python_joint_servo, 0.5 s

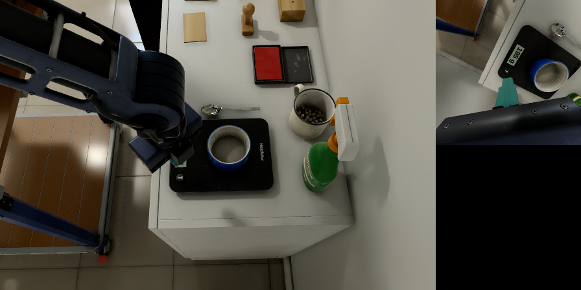R joints -74 38 12 97 -10 46 48, 231 666 113, 0 0 -100, -68 74 0, 0. Camera 454 748 679, -40 -1 -92, 2 100 -2
arm.servo_j([-1.299, 0.661, 0.206, 1.692, -0.169, 0.805, 0.838])
arm.gripper.move(0.000)

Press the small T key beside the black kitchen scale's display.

arm.servo_j([-1.304, 0.745, 0.187, 1.707, -0.189, 0.707, 0.844])
